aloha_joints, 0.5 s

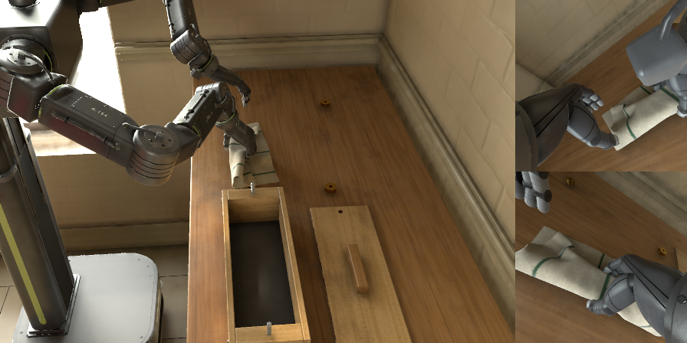R joints 66 28 -86 98 48 -71 83, 508 -19 26, -24 21 -95, 97 -5 -26, 36, tips 13 15 105, 17 66 105, 3 61 105, -11 59 102, -23 61 92. L joints 92 39 -111 120 38 -72 104, 504 96 97, 6 -9 -99, -99 -11 -5, 56, tips 13 -5 105, 18 -74 105, 3 -74 105, -10 -74 102, -23 -75 92. Torso joints 742. Base. Camera 474 -1210 893, 6 78 -62, 100 -8 0
[1.600, 0.680, -1.932, 2.093, 0.668, -1.250, 1.819, 0.70, 0.013, -0.005, 0.105, 0.018, -0.074, 0.105, 0.003, -0.074, 0.105, -0.010, -0.074, 0.102, -0.023, -0.075, 0.092, 1.153, 0.485, -1.502, 1.719, 0.837, -1.242, 1.450, 0.44, 0.013, 0.015, 0.105, 0.017, 0.066, 0.105, 0.003, 0.061, 0.105, -0.011, 0.059, 0.102, -0.023, 0.061, 0.092, 0.742, 0.000, 0.000, 0.000]

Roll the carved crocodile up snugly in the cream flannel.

[1.501, 0.646, -1.995, 2.196, 0.193, -1.343, 2.005, 0.70, 0.013, -0.005, 0.105, 0.018, -0.074, 0.105, 0.003, -0.074, 0.105, -0.010, -0.074, 0.102, -0.023, -0.076, 0.091, 1.243, 0.423, -1.524, 1.486, 1.230, -1.241, 1.280, 0.26, 0.013, 0.028, 0.102, 0.017, 0.057, 0.104, 0.003, 0.060, 0.105, -0.011, 0.058, 0.102, -0.023, 0.059, 0.092, 0.743, 0.000, 0.000, 0.000]
